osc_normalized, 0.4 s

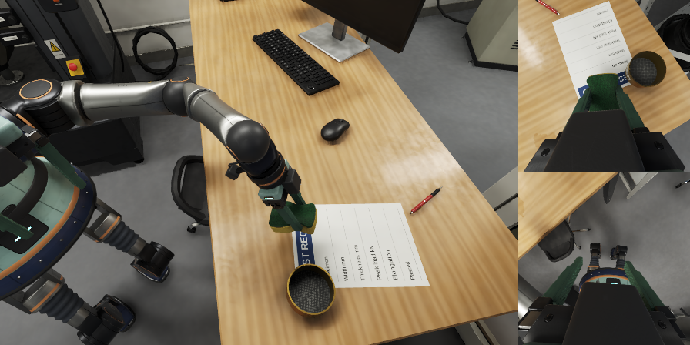R 341 67 307, 0 0 -100, 0 -100 0, 80. L 637 318 120, 44 10 -89, 25 -97 1, 44. Camera 695 54 647, -29 49 -82, 87 49 -1

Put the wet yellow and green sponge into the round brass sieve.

[0.000, 0.000, 0.000, 0.000, 0.000, 0.000, -1.00, 0.276, -0.176, 0.012, 0.052, -0.168, -0.096, -0.06]
